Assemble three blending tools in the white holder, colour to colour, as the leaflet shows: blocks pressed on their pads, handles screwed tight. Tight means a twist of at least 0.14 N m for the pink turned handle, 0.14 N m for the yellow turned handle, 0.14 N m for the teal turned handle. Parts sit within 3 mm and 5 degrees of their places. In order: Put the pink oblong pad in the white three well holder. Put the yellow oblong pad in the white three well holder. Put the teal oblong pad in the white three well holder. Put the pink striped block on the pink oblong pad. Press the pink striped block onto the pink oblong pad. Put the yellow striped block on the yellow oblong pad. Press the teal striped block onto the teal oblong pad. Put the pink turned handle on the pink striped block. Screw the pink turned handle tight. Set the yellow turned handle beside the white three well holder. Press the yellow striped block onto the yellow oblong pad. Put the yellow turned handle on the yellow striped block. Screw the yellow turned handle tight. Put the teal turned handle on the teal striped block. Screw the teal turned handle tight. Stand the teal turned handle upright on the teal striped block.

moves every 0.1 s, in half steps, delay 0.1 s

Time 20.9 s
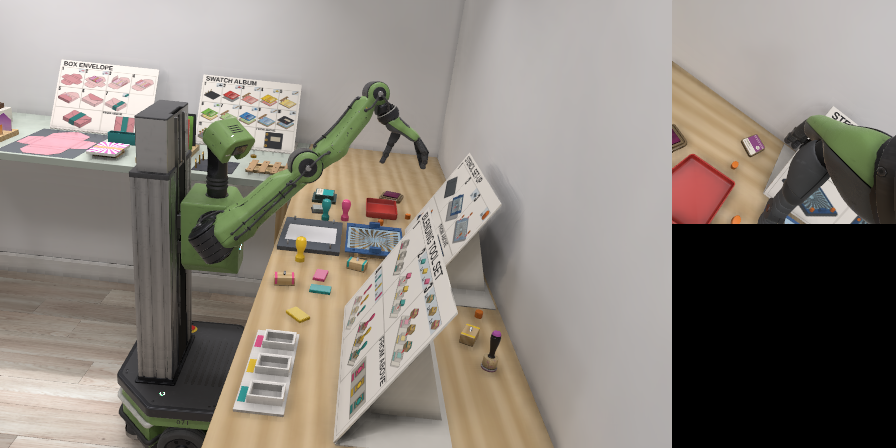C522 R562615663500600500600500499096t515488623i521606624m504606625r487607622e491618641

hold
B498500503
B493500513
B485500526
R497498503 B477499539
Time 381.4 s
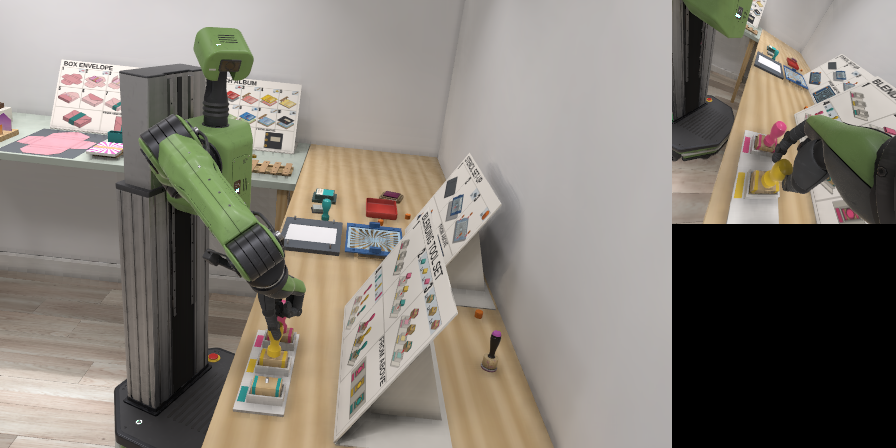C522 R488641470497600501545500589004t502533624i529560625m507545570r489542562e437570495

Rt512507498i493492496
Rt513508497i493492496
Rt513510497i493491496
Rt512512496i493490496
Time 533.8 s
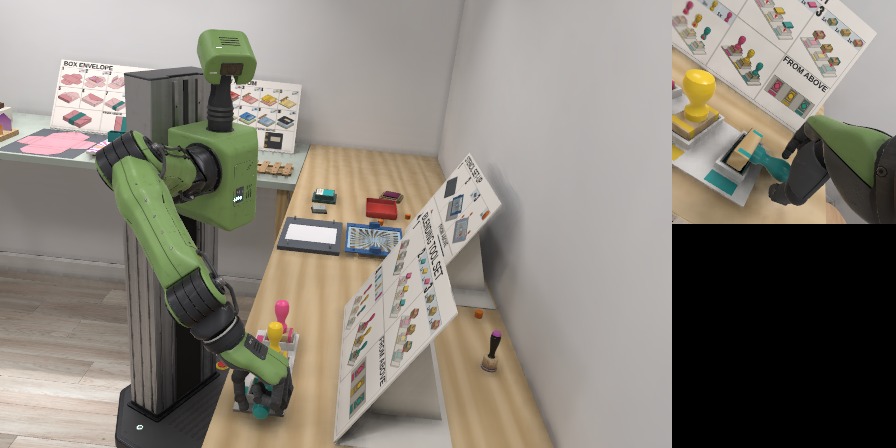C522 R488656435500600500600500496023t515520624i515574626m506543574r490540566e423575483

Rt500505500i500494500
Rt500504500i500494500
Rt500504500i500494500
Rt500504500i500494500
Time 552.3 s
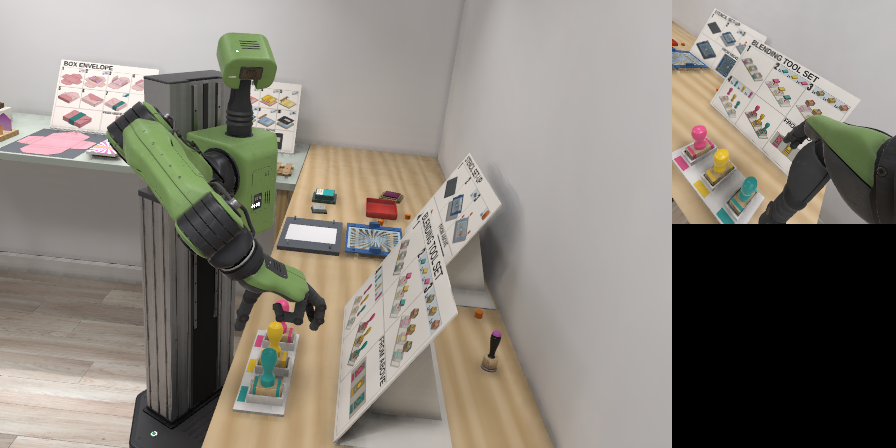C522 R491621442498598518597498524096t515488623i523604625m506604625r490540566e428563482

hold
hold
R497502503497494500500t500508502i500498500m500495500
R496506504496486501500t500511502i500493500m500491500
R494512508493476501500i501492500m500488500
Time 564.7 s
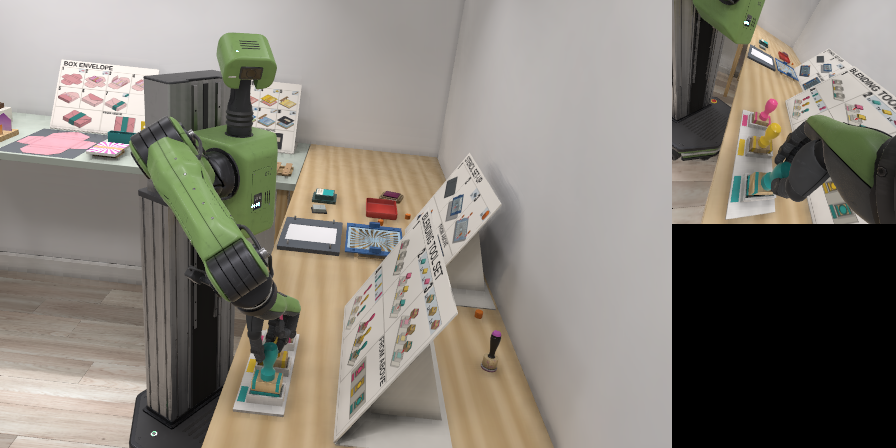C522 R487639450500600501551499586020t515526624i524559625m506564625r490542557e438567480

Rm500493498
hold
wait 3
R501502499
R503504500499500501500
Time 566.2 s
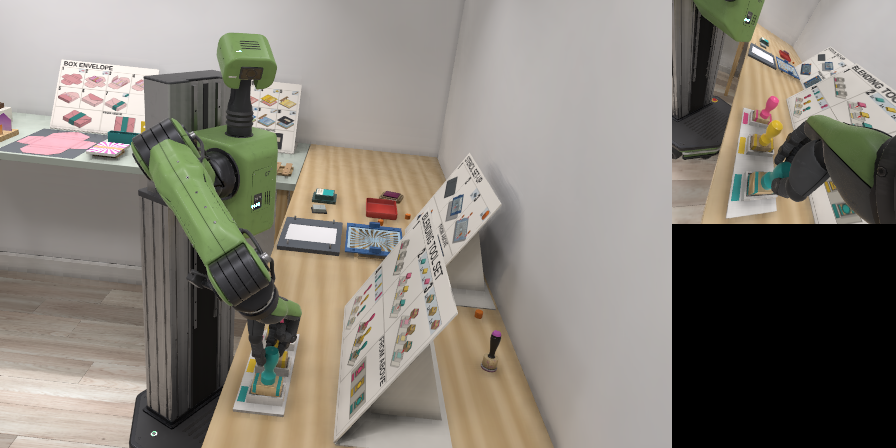C522 R488641450500600500551500586020t514526624i524559625m506564626r490543556e439568480

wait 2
Rt502511498i499495499
R500498500t501505499i500498499m500497498
Rt500499500i500501500m500501500
R500496500t500498500i500502500m500502500
Rt500497500i500503500m500503500
R500498500t500496500i500504500m500504500
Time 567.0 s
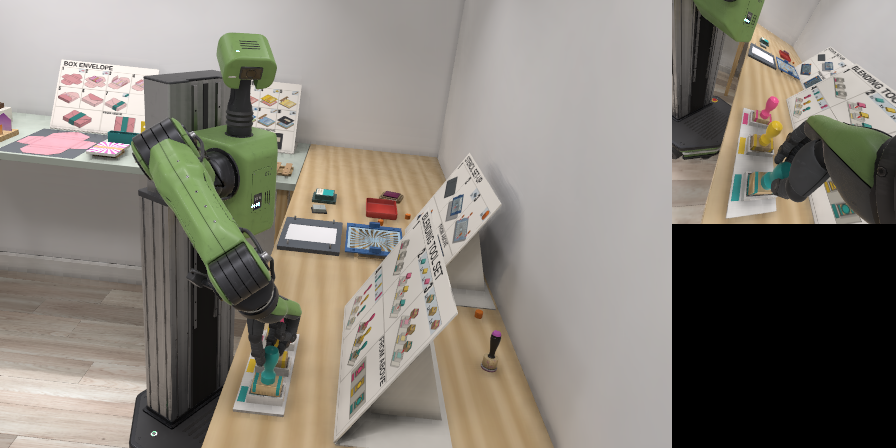C522 R488641450500600500551500586023t514525624i524560625m506566626r490543556e439567480

Rt500492500i500514500m500509500r500499503
Ri500515500m500509500r500498506
Rt501496500r500497507
Rr500499506
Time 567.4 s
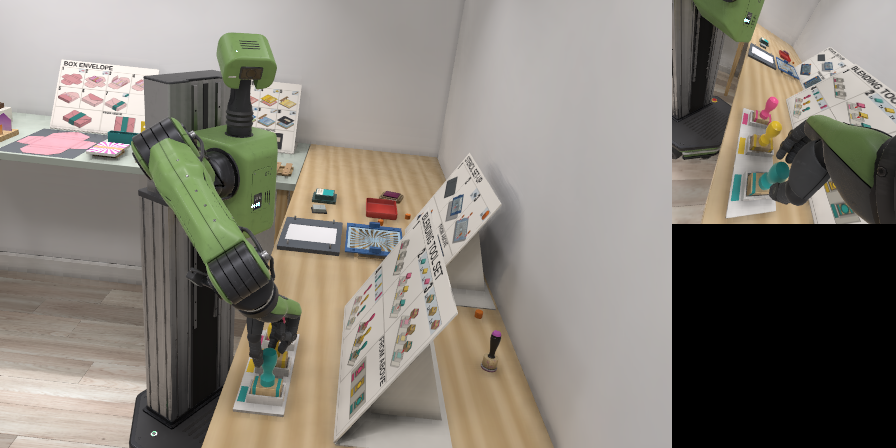C522 R488640450500600500551500586040t514518624i524572626m506574626r490542559e439567480

Ri499501500r500500504
R501490501
R501478501r500500502
R500456500
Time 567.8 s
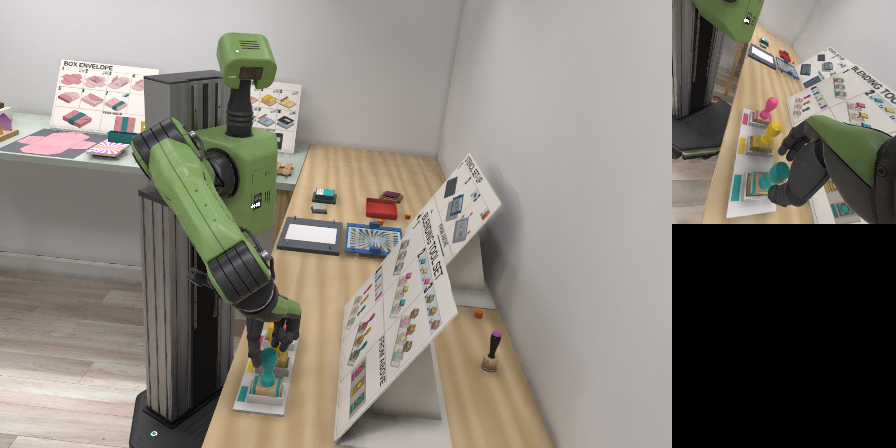C522 R488640450500600501551500586045t515517624i524577625m506577626r490540565e439567480

R499436499t500498500i500502500m500502500
R500416497497500500500t500490500i500510500m500510500
R501404496496500499500t500481500i500519500m500519500
R501402499493502498500t500476499i500524499m500524499
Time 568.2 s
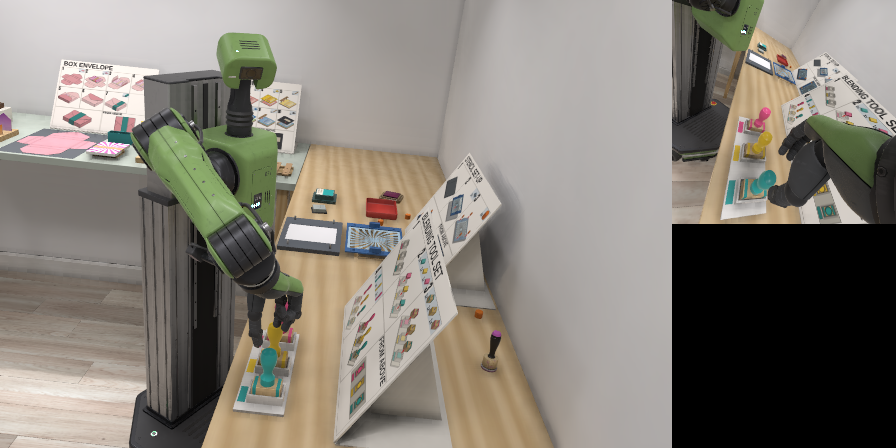C522 R488627450500600500551500586050t515514624i523579626m506580626r490540566e438563482

R499408501493502498500t500480498i500519498m500520499
R497426503t500488498
R496450504497500500500i500504500
R499474504i500502500
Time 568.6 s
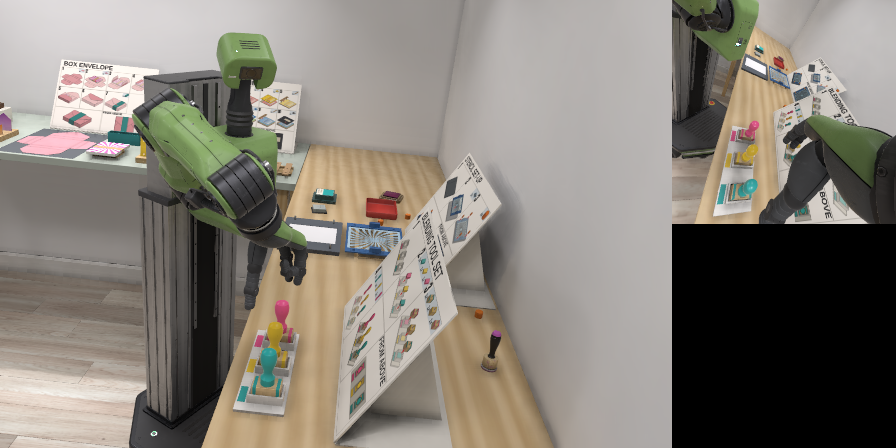C522 R488609449501600495552503586096t515490623i523604624m507605625r490540566e437556486

hold
R500498500
hold
hold
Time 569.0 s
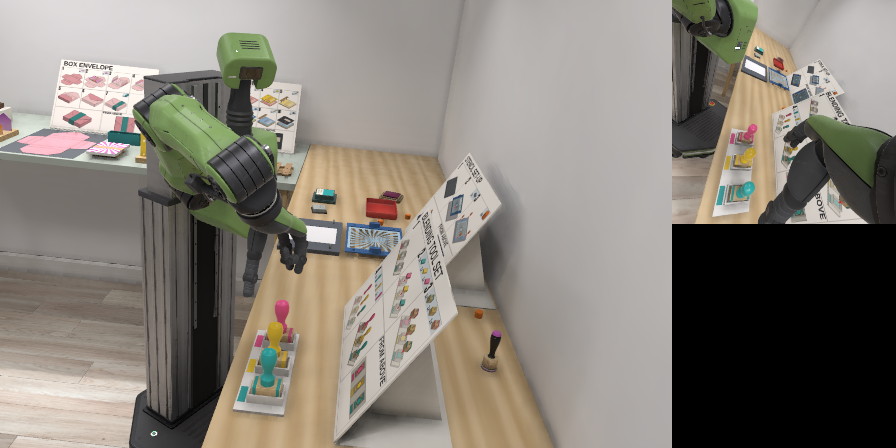C522 R488605450501600495552504586096t515488623i524606624m507606625r490540566e437555487

hold
hold
hold
hold
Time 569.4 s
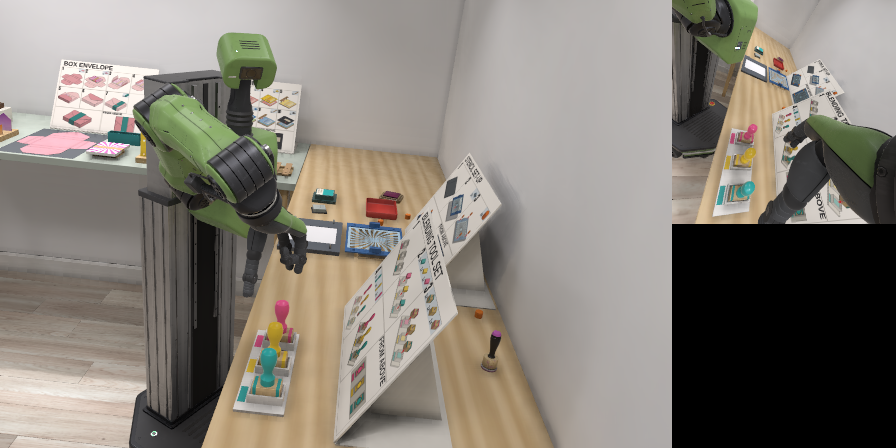C522 R487605450501600495552504586096t515488623i524606624m507606625r490540566e437555487

hold
hold
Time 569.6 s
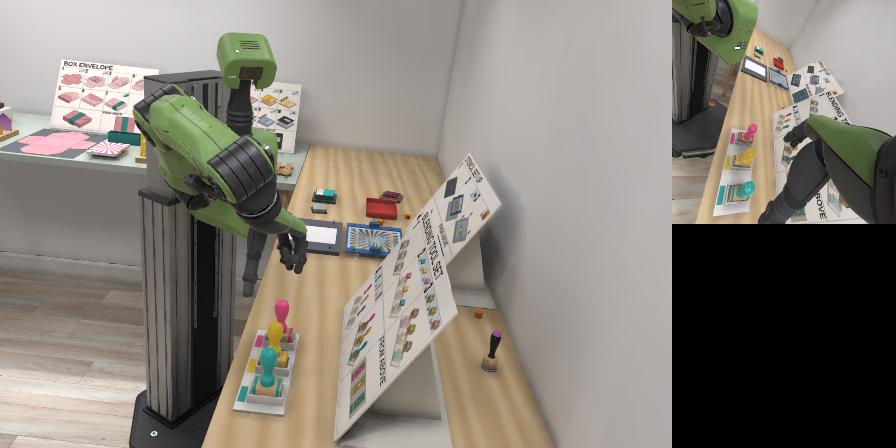C522 R487605450501600495552504586096t515488623i524606624m507606625r490540566e437555487

hold
hold
hold
hold
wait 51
done
